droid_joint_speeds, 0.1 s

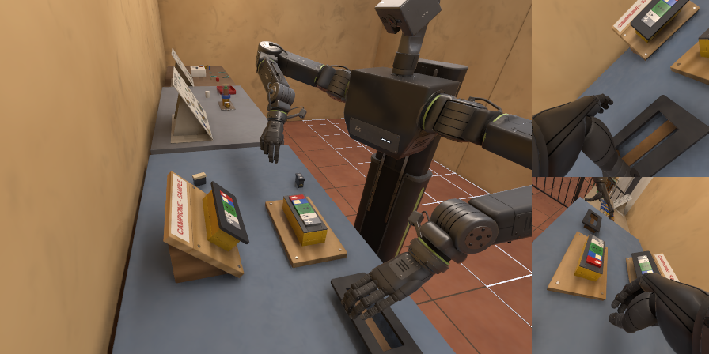R joints 119 59 -124 136 70 -43 42, 415 -130 134, 0 0 -100, 73 68 0, 6, tips 13 30 104, 19 48 105, 5 48 105, -8 34 55, -18 33 50. L joints 105 79 -117 106 -99 40 -166, 513 363 80, 0 0 -100, -95 30 0, 81, tips 12 31 90, 18 -110 90, 3 -110 91, -11 -109 90, -25 -102 74. Torso joints 697. Base. Camera 888 514 539, -49 -71 -51, -84 54 4

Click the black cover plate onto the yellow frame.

[0.00, 0.00, 0.00, 0.00, 0.00, 0.00, 0.00, 0.93, 0.000, 0.000, 0.000, 0.000, 0.000, 0.000, 0.000, 0.000, 0.000, 0.000, 0.000, 0.000, 0.000, 0.000, 0.000, -0.02, 0.00, -0.01, 0.00, -0.02, -0.02, 0.01, 0.00, 0.000, -0.041, 0.031, 0.000, 0.047, 0.038, 0.000, 0.053, 0.036, 0.000, 0.065, 0.050, 0.006, 0.035, 0.039, 0.000, 0.000, 0.000, 0.00]
